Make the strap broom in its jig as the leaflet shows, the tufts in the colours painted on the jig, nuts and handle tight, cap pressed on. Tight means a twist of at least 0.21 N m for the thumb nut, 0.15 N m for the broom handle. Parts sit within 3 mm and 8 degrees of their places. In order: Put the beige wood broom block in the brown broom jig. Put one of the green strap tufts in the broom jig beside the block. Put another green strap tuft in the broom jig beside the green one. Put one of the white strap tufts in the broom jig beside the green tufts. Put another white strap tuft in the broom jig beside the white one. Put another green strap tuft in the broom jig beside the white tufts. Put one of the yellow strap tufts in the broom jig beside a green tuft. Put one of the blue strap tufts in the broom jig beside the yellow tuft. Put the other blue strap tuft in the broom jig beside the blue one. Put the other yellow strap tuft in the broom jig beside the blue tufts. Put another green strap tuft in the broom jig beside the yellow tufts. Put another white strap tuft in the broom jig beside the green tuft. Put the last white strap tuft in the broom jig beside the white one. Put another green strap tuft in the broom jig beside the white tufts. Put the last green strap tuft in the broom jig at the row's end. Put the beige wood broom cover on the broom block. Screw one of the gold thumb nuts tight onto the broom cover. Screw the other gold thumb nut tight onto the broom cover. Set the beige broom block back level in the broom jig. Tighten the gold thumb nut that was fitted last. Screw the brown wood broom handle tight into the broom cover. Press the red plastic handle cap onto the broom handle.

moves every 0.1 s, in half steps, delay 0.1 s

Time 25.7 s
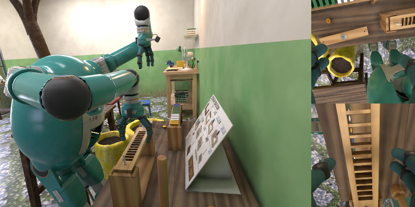C516 R475579414502600500599498483083t500449645i512550647m488550647e451521343 L487516486500600500461500408105t500562646i512440647m488440647e481489553

R488450473500492503500 L535540520500534500500t500494500i500511500m500511500e487512526
R487452456500486500500 L537528522500536497500t500494500i500511500m500511500e482500526
R475478436500482503500 L538542523500536500500t500493500i500511500m500511500e488510521
R471480421499478502500 L537536522498536499500t500492500i500510500m500510500
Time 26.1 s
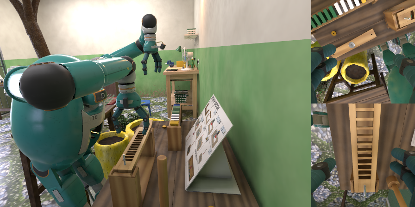C516 R471569405500600500600500492083t500449645i512550647m488550647e443513335 L495527491499600500436500423082t500554646i512455647m488455647e478492560

R470476409500476500500 L535532520500536497500t500491500i500505500m500505500
R468484405499474502500 L533542519500536500500t500491500i500503500m500503500
R468478405500474500500 L535538518500536500500t500492500
R468478405500474500500 L536538519500534500500i500508499m500508499
